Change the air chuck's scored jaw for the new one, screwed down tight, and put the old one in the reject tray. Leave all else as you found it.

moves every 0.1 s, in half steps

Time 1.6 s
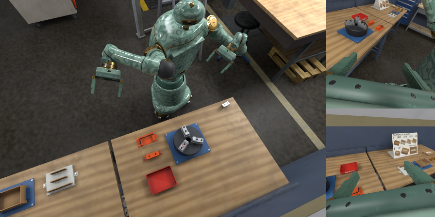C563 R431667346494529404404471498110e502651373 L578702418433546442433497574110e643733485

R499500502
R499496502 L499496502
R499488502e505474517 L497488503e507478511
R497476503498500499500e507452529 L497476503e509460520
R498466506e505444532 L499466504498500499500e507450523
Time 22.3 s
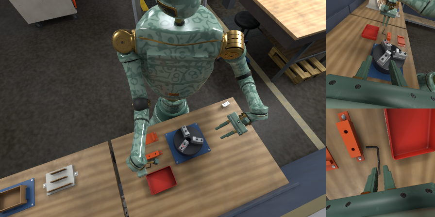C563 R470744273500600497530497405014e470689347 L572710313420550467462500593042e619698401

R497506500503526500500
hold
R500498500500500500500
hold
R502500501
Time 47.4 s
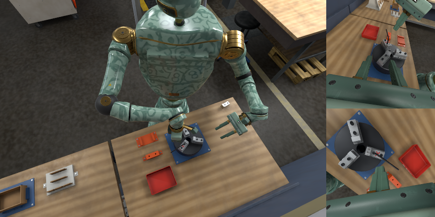C563 R521715306511598483481486403000e442646324 L572710313420550467462500593042e619698401

R504524508546542519500
R501526506528526513500
R500524503512510504500
R499514502503502503500
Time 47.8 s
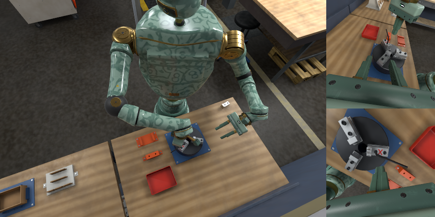C563 R522720307501600501466501406000e452646323 L572710313420550467462500593042e619698401

hold
hold
R500512500
R499524502
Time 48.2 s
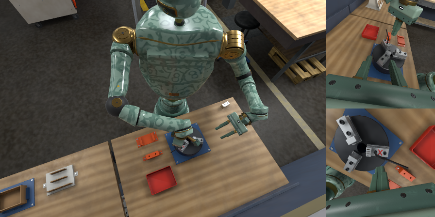C563 R522722307501600501466501406000e452647323 L572710313420550467462500593042e619698401

R500532503500502500500
R502530501
R500520497498506499500
R499508489498510499500
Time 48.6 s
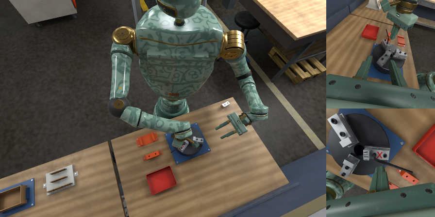C563 R522727306501600500463501407000e453651324 L572710313420550467462500593042e619698401

R501502480500514500500
R506500474500520500500
R515498468500528500500
R525498466500532500500
